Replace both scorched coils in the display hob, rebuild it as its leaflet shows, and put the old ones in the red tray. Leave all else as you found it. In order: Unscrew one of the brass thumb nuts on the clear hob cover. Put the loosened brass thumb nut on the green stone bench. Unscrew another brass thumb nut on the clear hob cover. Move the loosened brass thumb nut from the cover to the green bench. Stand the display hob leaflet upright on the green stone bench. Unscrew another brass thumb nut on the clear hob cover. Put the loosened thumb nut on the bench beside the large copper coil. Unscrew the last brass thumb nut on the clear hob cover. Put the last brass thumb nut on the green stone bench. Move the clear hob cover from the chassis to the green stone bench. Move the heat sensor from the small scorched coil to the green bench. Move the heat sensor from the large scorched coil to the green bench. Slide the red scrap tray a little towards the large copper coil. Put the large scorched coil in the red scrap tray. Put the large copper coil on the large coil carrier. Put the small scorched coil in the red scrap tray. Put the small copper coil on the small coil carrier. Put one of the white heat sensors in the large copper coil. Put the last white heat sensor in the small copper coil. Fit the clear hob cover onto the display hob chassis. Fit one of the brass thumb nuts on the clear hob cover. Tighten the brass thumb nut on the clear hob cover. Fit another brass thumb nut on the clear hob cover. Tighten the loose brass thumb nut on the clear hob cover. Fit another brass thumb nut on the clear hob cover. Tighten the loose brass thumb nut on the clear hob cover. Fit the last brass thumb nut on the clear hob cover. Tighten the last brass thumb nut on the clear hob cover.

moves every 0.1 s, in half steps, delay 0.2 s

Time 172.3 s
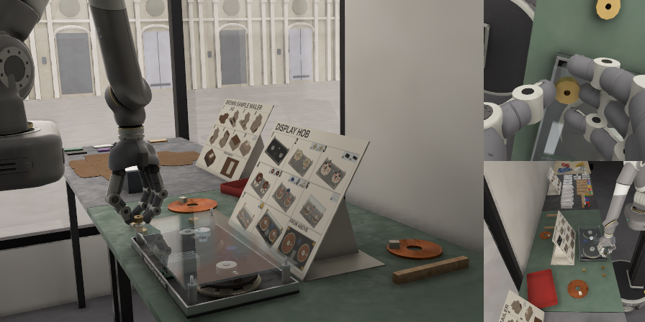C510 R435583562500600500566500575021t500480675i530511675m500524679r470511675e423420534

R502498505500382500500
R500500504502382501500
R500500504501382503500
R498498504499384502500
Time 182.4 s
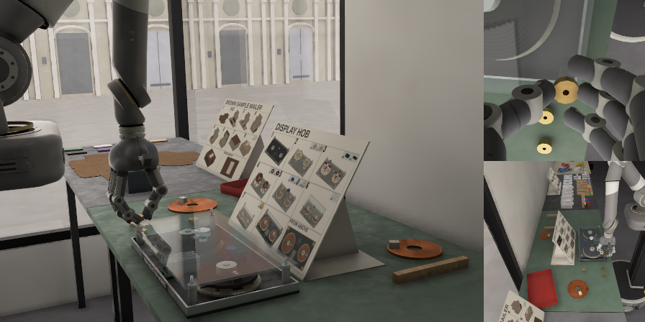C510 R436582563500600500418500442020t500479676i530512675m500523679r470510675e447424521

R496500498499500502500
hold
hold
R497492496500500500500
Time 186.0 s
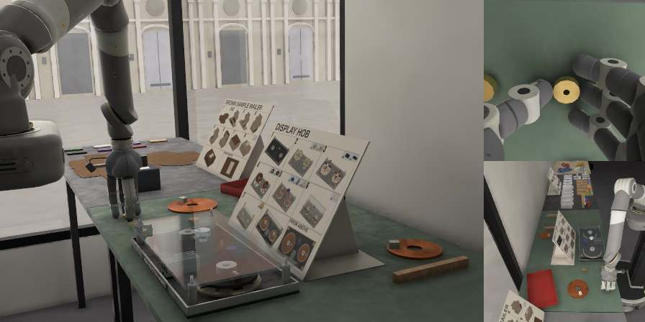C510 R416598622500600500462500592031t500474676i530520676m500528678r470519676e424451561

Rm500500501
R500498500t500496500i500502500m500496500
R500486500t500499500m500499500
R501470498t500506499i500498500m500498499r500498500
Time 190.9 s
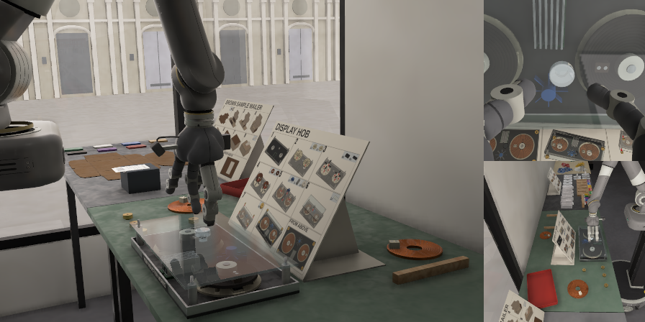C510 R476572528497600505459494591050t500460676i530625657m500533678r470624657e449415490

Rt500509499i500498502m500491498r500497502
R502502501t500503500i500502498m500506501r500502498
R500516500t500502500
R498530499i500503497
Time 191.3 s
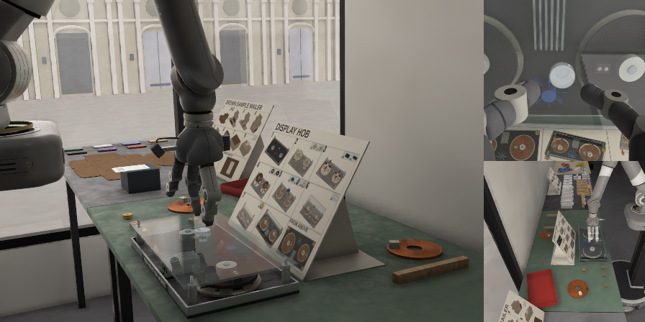C510 R476572528498600505459495591037t500465675i530622660m500526677r470622658e449415490

R498536499
R499534502i500503497r500501500
R498530499
R500522500
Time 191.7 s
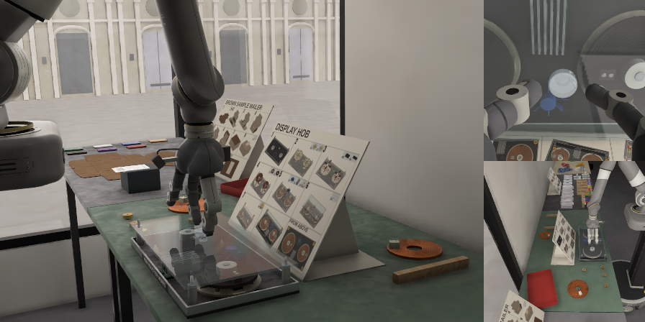C510 R476580529498600505459495591044t500465675i530622659m500532678r470625656e454420494

R500512500
hold
hold
hold
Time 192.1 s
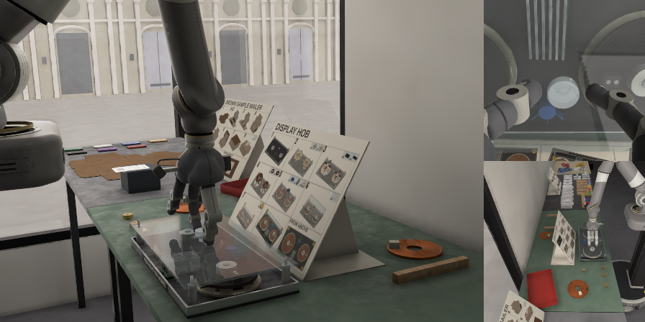C510 R476583529498600505459495591044t500465675i530622659m500532678r470625657e456422496

Rt500503500i500503498m500497500
Rt500511500m500489500
Rt500504500m500497500
Rt500506499i500499501m500491498r500498501
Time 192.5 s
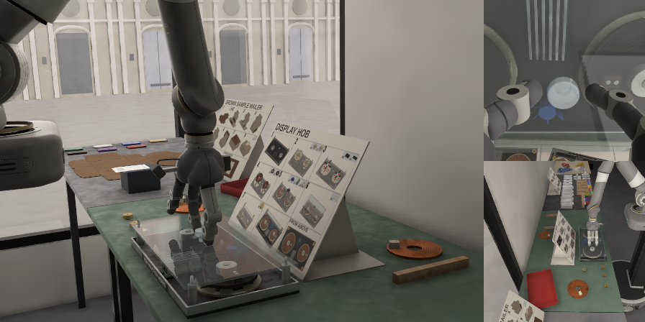C510 R476583528498600505459495591037t500468675i530624658m500529678r470625657e456422496

Rt500513496i500493506m500480493r500495504
Rt500522493m500468487r500493506
Rt500522492i500492506m500469486r500492506
Rt500523492i500492506m500468486r500492506
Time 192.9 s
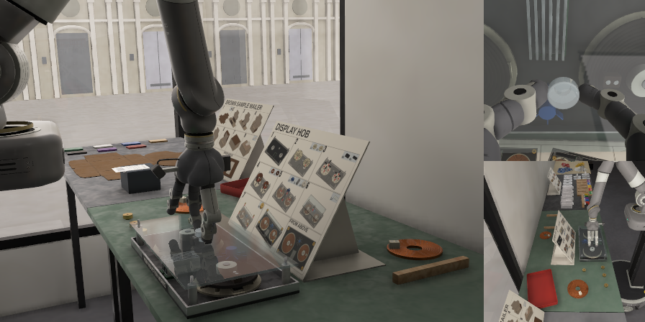C510 R476583528498600505459495591025t500474675i530618663m500522676r470619662e456422496

R500498500i500492506r500492506
R500490500i500492505r500492505
R500484500i500492505r500492505
R500478500i500492505m500467485r500492505
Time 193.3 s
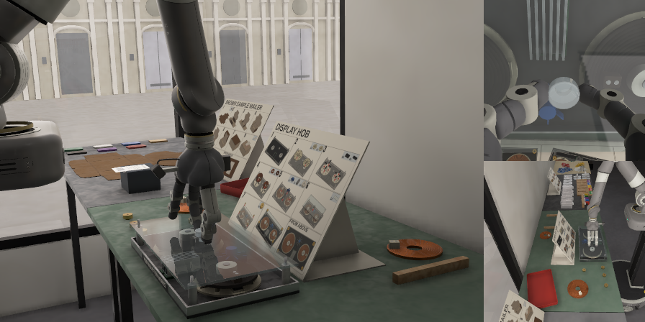C510 R476582528498600505459495591025t500474675i530609669m500522677r470610668e456421496

R500476500t500521491i500492505m500468485r500492505
R500470500
R502464496t500520492i500497501m500469486r500496502
R507456481
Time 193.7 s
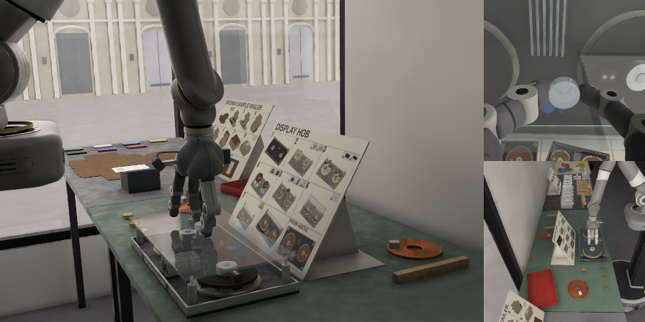C510 R476577528498600505459495591025t500474675i530600674m500522677r470600674e452418493

R515454461i500499500r500498500
R528468434500500500500i500497501r500498501
R538488409i500496502r500497501
R544500397
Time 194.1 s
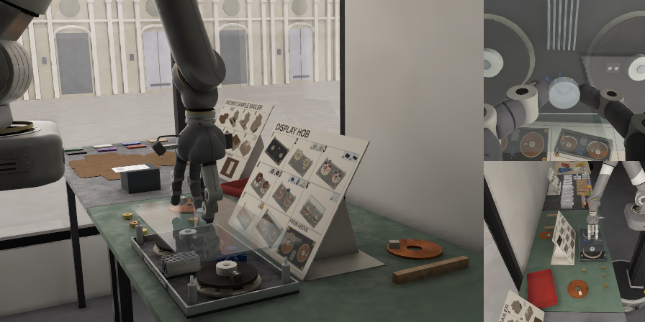C510 R479569520498600505459495591025t500474675i530598675m500522677r470597675e447413484

R544502392
R544500392
R544500392
R544502392
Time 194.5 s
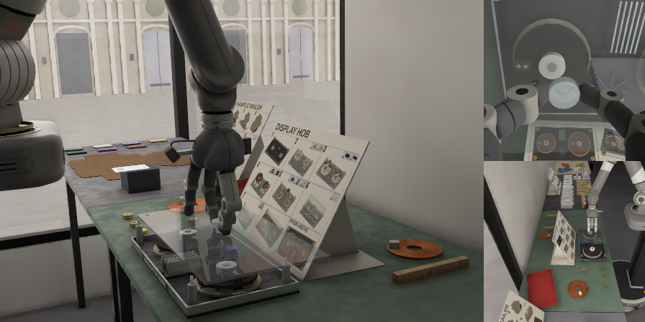C510 R489570497498600505459494591025t500474675i530595676m500522677r470595676e448415469

R544502392
R544502392
R544500392
R544500392
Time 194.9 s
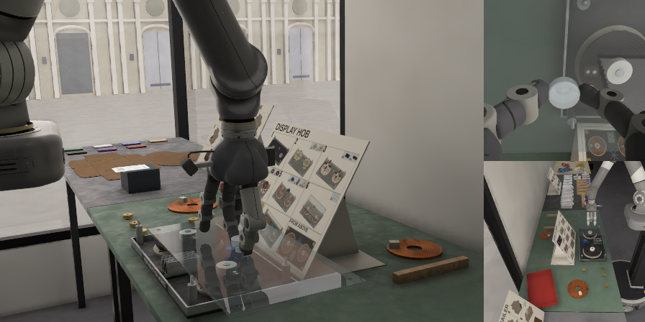C510 R499571472498600505459494591025t500474675i530595677m500522677r470595676e449419455

R545500395
R545502395
R543506394
R540520399
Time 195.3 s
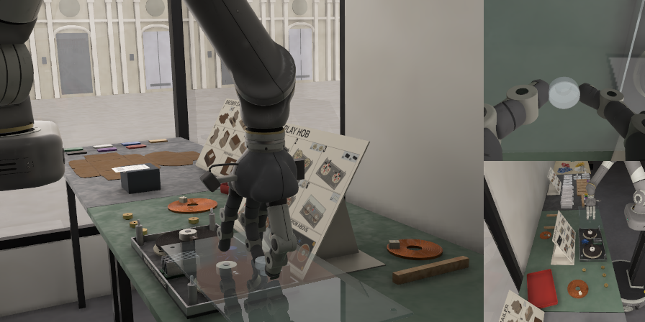C510 R509572448498600505459494591025t500474675i530595677m500522677r470595676e450425442

R538540409
R526560437
R514572467
R505562489
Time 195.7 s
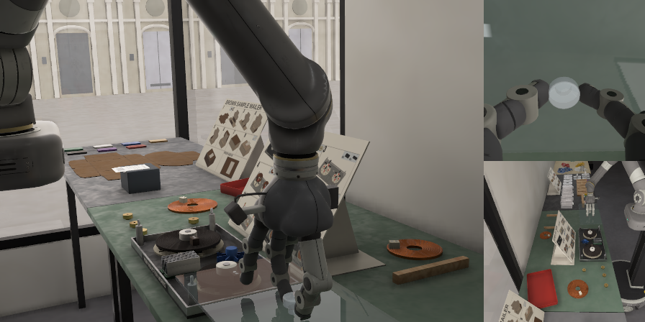C510 R517581429497600505459494591025t500474675i530595677m500522677r470595676e455436431

R501546498
R501530503
R498518504
R499512502
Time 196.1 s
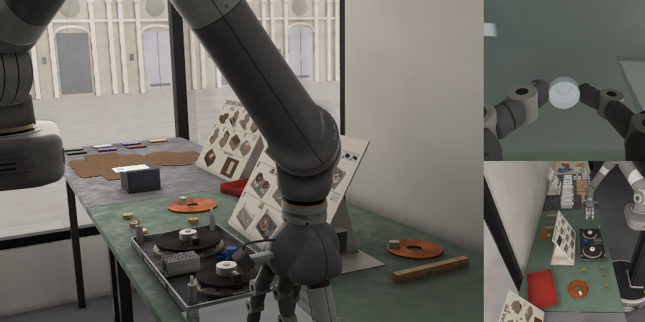C510 R517594427498600505459495591025t500474675i530595677m500522677r470595676e460445429

R499512502
hold
hold
hold
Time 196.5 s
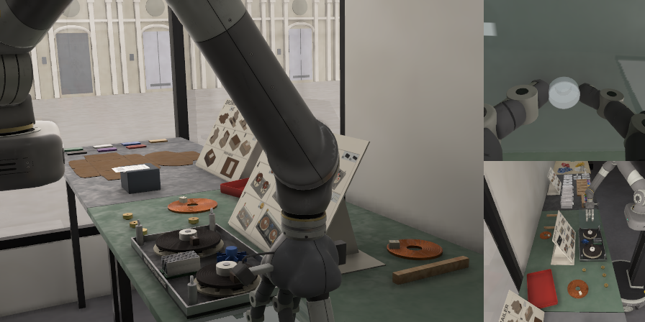C510 R517596427498600505459495591025t500474675i530595677m500522677r470595676e461446428

hold
R500500500t500515495m500476491
Rt500505498m500492497
Rt500499500m500501500
Rt500498500m500502500
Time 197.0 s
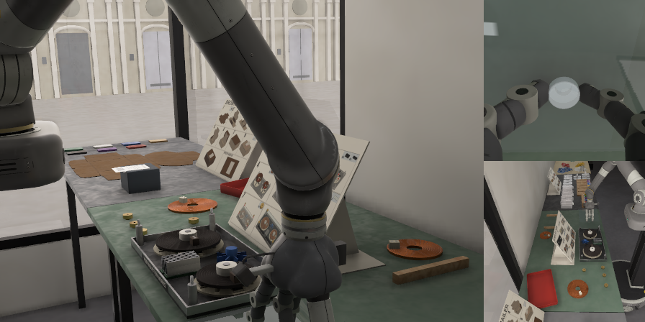C510 R517596427498600505459495591025t500474675i530595677m500523677r470595676e461447428

Rt500497500m500503500
Rt500496500m500503500
Rt500489500i500515492m500511500r500514492
Rt500491500i500520488r500517491
Ri500520487r500517490
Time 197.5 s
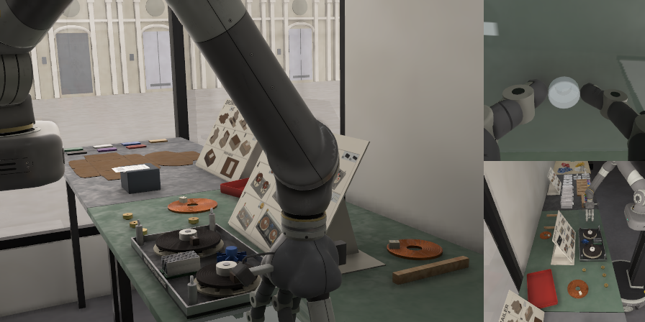C510 R517596427498600505459495591038t500468676i530598675m500529678r470598675e461446428

Ri500515489r500515490
R499498502i500511492r500513490
R499482502i500507495
R498464504500502500500i500503497
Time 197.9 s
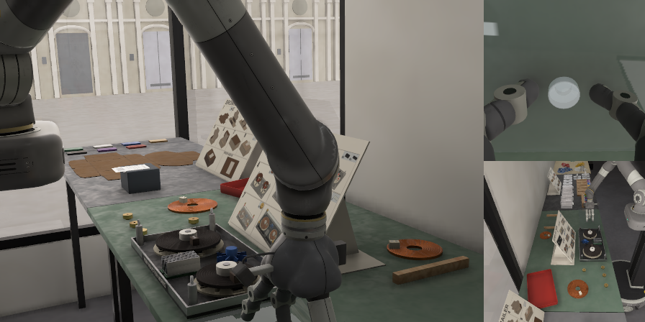C510 R517596427498600505459495591051t500462676i530621660m500536678r470620661e461446428

R492448516500510500500i500501499r500502498
R484440537500524500500i500503497
R473452569498542499500i500503497
R462470595497558501500i500504496
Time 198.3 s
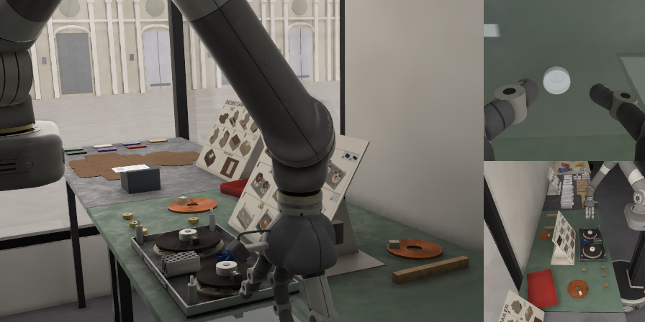C510 R516585432499600505468495595051t500462676i530622660m500536678r470624657e457437433

R456482608499566502500
R455484610499568502500
R456484608499568502500
R456484608500568500500
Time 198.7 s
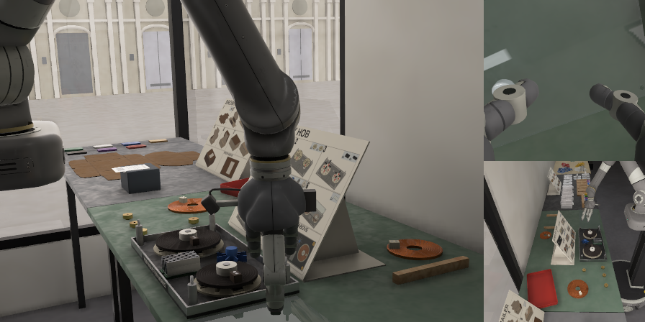C510 R507580454501600503516497599051t500462676i530622660m500536678r470624657e456426452

R456484608499566502500
R458484604499564502500
R460486601499562502500
R461486597499558502500
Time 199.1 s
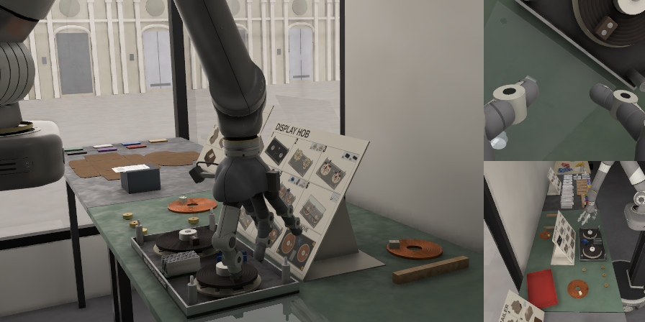C510 R497577478502600501563497578051t500462676i530622660m500536678r470624657e453418473

R467496586499552502500
R471510573501544503500
R482522547502530501500
R490528520500514500500
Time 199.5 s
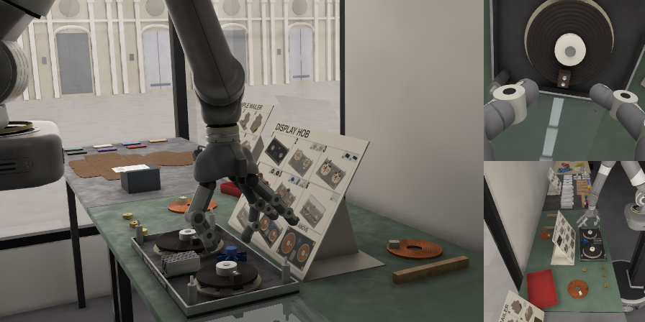C510 R490576497502600500589499546051t500462676i530622660m500536678r470624657e450416491

R496522507
hold
hold
R501514498
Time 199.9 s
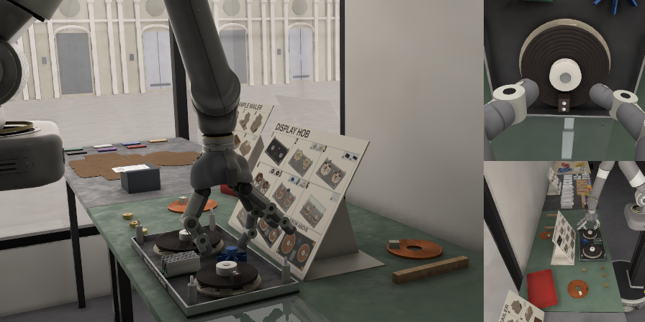C510 R489580500501600500592499540051t500462676i530622660m500536678r470624657e453419494

R503530499502500501500
R503536499
R503532499
R500526500
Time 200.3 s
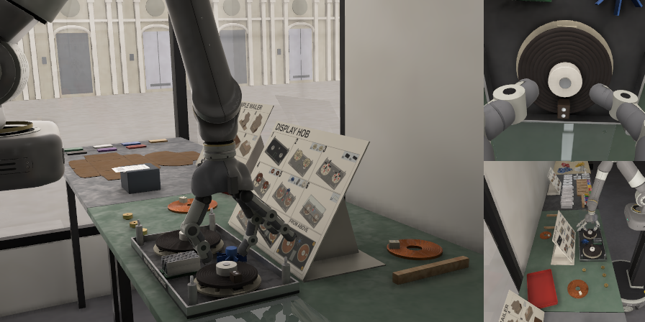C510 R489586500501600501592499540051t500462676i530622660m500536678r470624657e458423494

R499522502
R498514499
R500504500
Rm500500501
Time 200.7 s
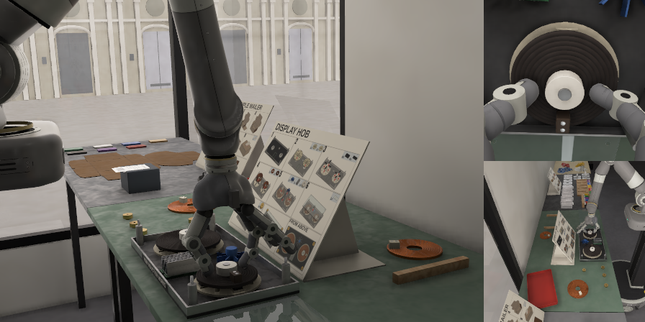C510 R489590500501600501592499540051t500462675i530622660m500536677r470624657e461426494

Rt500499501
Rt500503501i500503497m500497501
Rt500511500m500489500
Rt500512500m500488500
Rt500505499i500503497m500493498
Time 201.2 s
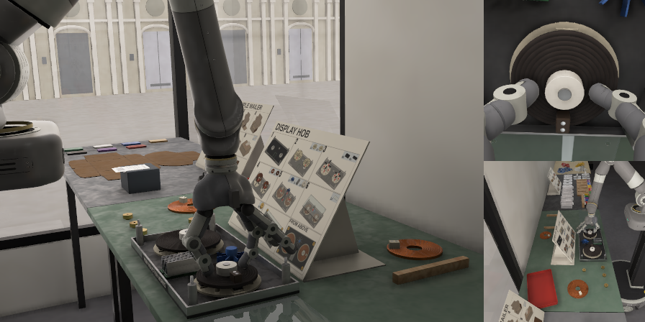C510 R489590500501600500592499540046t500463676i530621660m500533678r470624657e461426494

Rt500513496i500500499m500478492r500495505
Rt500522491i500497502m500464484r500493506
Rt500526490i500494504m500461482r500493506
Rt500527490i500495504m500460481r500492506
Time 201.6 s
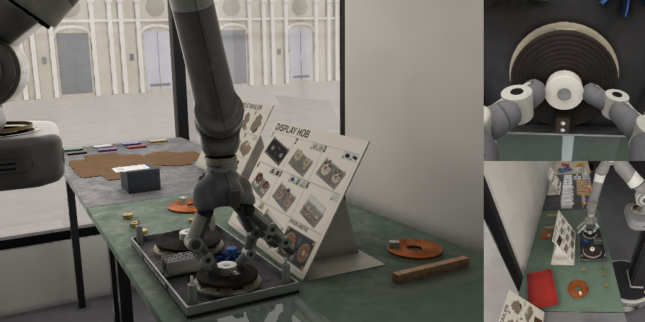C510 R489590500501600500592499540034t500470675i530616664m500527677r470621661e461426495

Ri500497502r500492506
R500496500r500492506
R500490500i500499501r500492505
R501486498i500496502r500493505
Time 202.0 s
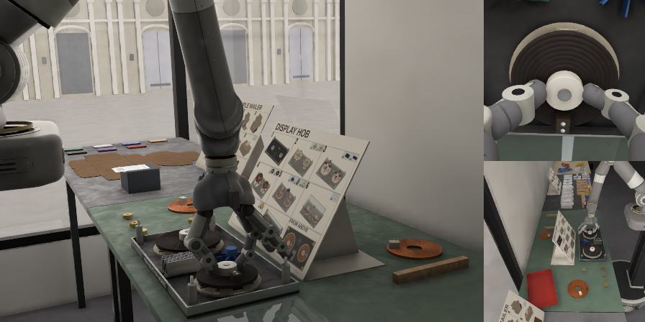C510 R489590500501600501592499540033t500471674i530609669m500527677r470611668e461426494

R500480500
R497474501500498500500
R496466509i500495503r500502499
R487460531500494500500i500494503
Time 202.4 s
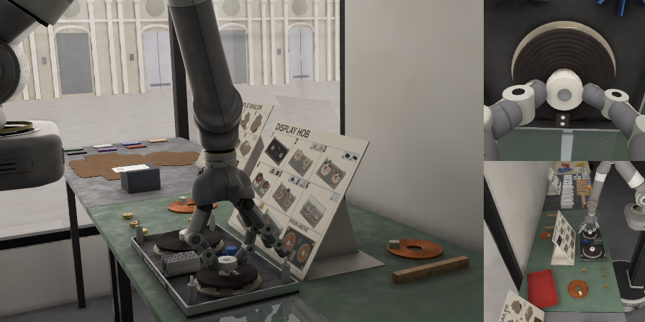C510 R489586500501600501591499541033t500471675i530605672m500527677r470605672e458423494

R475462557500486500500
R463480580499480502500
R456496599499478502500i500497501
R454502607500476500500
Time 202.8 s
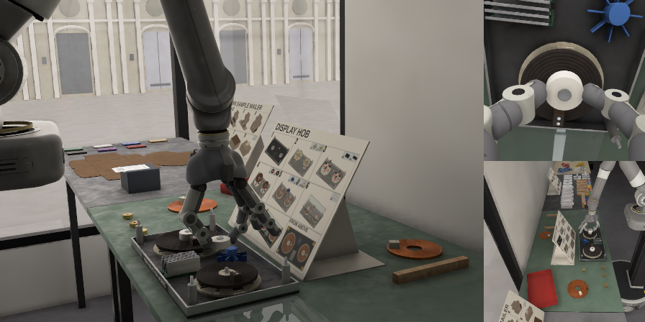C510 R484579512501600501587499550033t500471675i530599675m500527677r470606672e449417500

R452502608500474500500i500496501
R452500608500474500500
R452500608500474500500
R452502608502476501500
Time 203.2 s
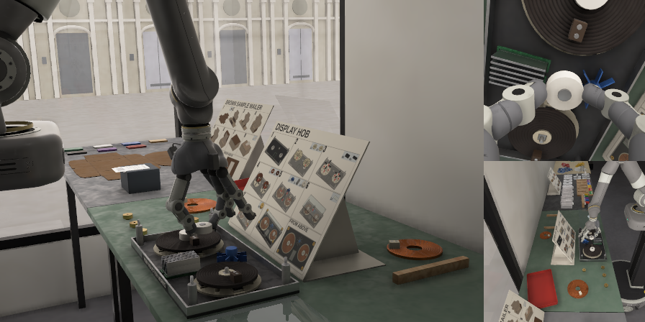C510 R473579536501600500576499565033t500471675i530594676m500527677r470606672e442418514

R452502608502476501500
R452502608500474500500e465516558
R452502608500474500500e463518558
R452502608502474501500
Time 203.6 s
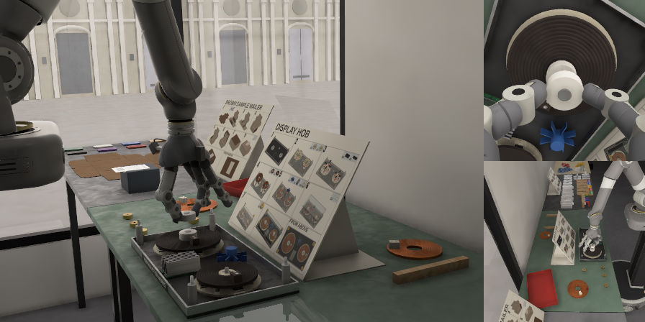C510 R463579560501600500562499579033t500471675i530594676m500527677r470606672e435421527

R454500609502476501500
R453506606500476500500
R454516602500476500500
R465542581502482501500
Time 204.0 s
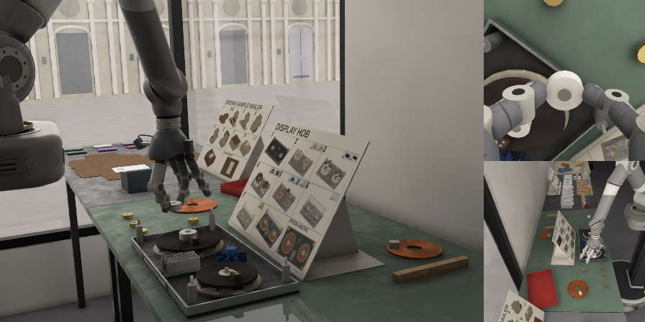C510 R452580584500600500545500589033t500471675i530594676m500527677r470606672e428426539

R478564554502488501500
R490568524503494499500
R496556507503498499500
R498540499
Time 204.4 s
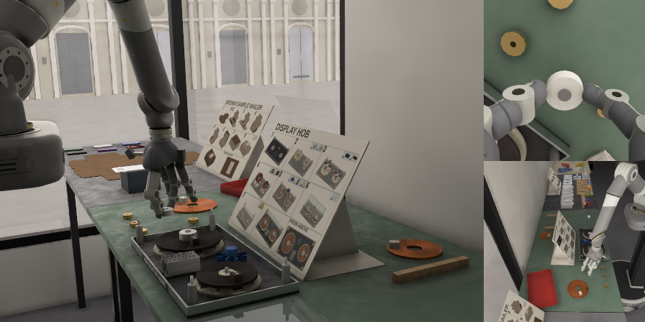C510 R446592597500600500536500593033t500471675i530594676m500527677r470606672e428438551

R502526496
R502512496
hold
hold
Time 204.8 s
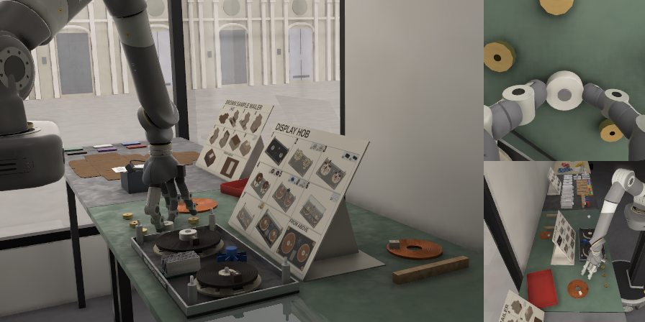C510 R446598597500600500536500593032t500471674i530594676m500527677r470606672e429442553

R500500500
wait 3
R500500500500500500500t500516495m500474491r500501499
Rt500503499m500495499r500501500
Rt500499500m500501500
Rt500498500m500502500r500501499
Rt500497500m500503500
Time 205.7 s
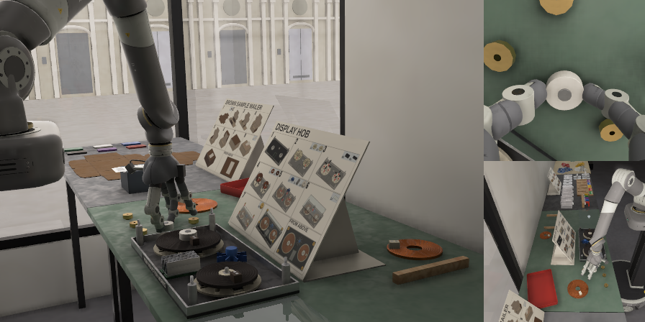C510 R446598597500600500536500593035t500470675i530594676m500528678r470605672e429442553

Rt500494500i500506498m500506500r500503498
Rt500492500i500518491m500507500r500511492
Rt500492501i500520489m500507501r500514490
Rt500493501i500516489m500506501r500513490
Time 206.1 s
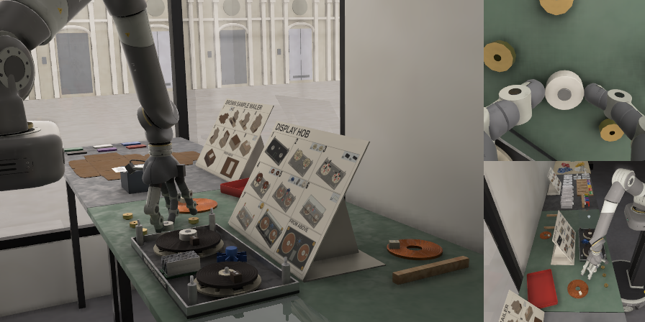C510 R446598597500600500536500593043t500466675i530598675m500532677r470607670e429442553

Rt500496501i500513490m500505501r500508493
R500496500i500509492r500504496
R500482500t500499500i500507494m500500501r500504496
R503464495500502500500t500505499i500501499m500491498r500504497
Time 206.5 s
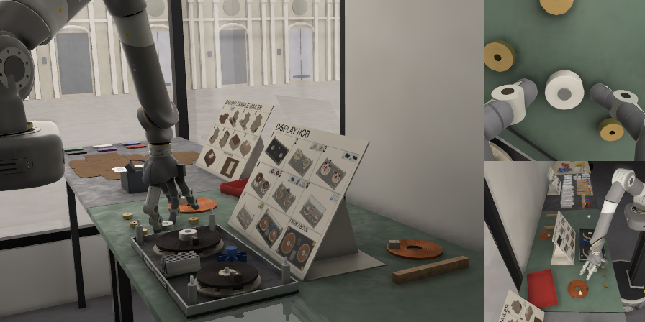C510 R446598597500600500536500593056t500459676i530621660m500539678r470620661e429441553

R508446479500510500500t500511498i500496504m500482496r500500499
R518442458500520500500t500501500i500501499m500498499r500504496
R532452429500534500500t500498501m500507502
R543462407500546500500
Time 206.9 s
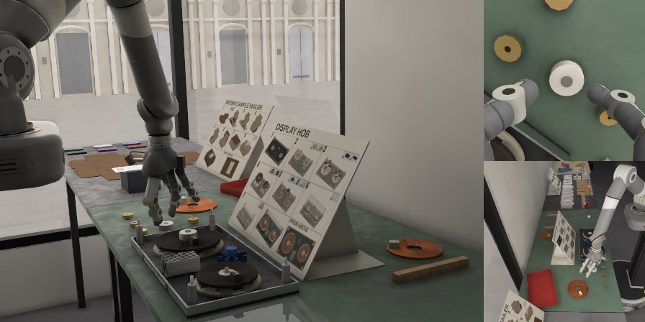C510 R448587592501600501543499590039t500465675i530621660m500527676r470621660e428433546

R545468399500550500500
R543470399497552501500m500501500
R542472400497550501500
R540476408500546500500
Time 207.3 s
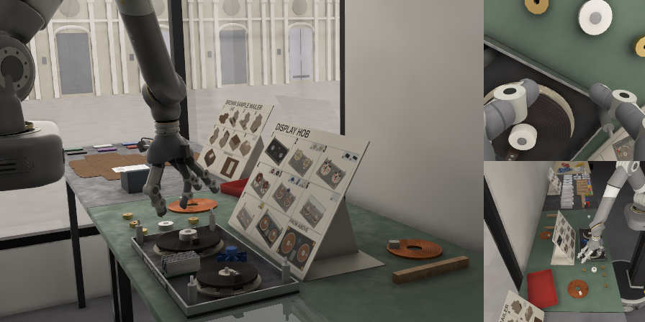C510 R456580574501600501570498572051t500462676i530624657m500536678r470624657e429423534

R534490421500540500500
R525504443498528499500
R514520471498514499500
R505524489
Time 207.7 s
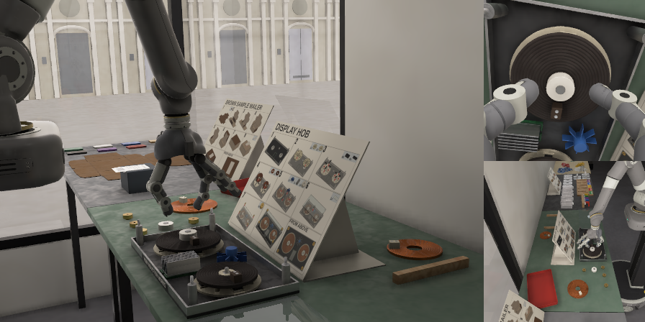C510 R464577555501600501589498545051t500462676i530624657m500536678r470624657e432418526

R502514496
R500502500500500500500
hold
hold
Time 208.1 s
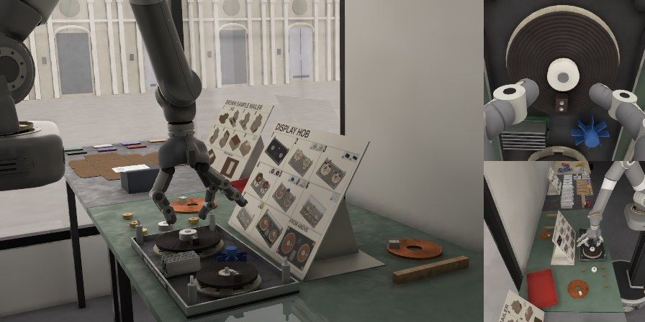C510 R466580552502600501591498541051t500462676i530624657m500536678r470624657e434420527

R500516500
R498532499499502502500
R500536500
R502532501
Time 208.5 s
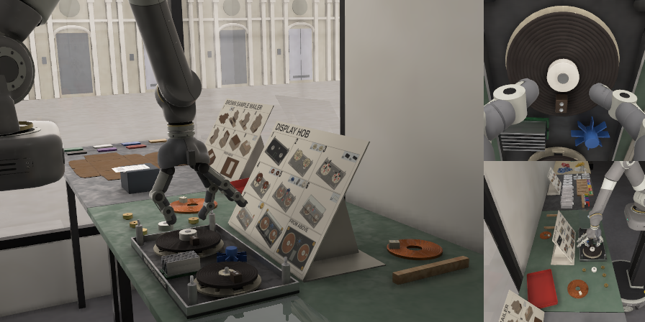C510 R465583552501600500591499541051t500462676i530624657m500536678r470624657e437423529

R498526499
R498522499
R500512500
hold
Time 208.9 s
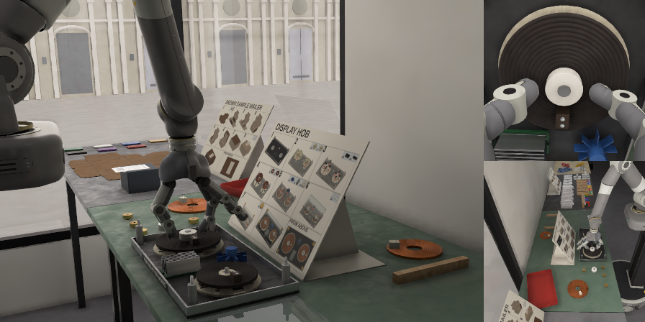C510 R465589552500600500591499540051t500462676i530624657m500536678r470624657e440427532

R500504500
Rm500501500
Rt500504500m500496500
Rt500512500m500488500
hold
Rt500501500m500499500
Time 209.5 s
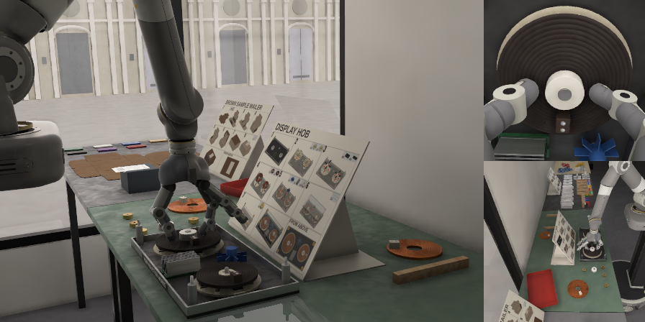C510 R465590552500600500591500540049t500462676i530624657m500535678r470624657e440427532

Rt500508497i500498503m500486495r500497503
Rt500518493i500495504m500471488r500494505
Rt500525490i500493506m500460482r500493506
Ri500492506m500462482r500492506
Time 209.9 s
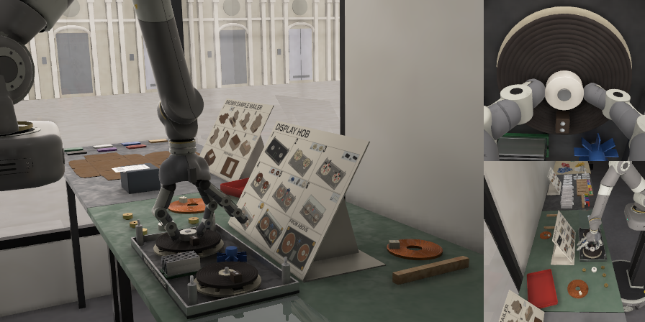C510 R465590553500600500591500540035t500470675i530623658m500528677r470623658e441427532

Rt500526491i500492506m500460482r500492506
R501496498i500492506r500492506
R501490498i500492505r500492505
R501484498i500492505r500492505
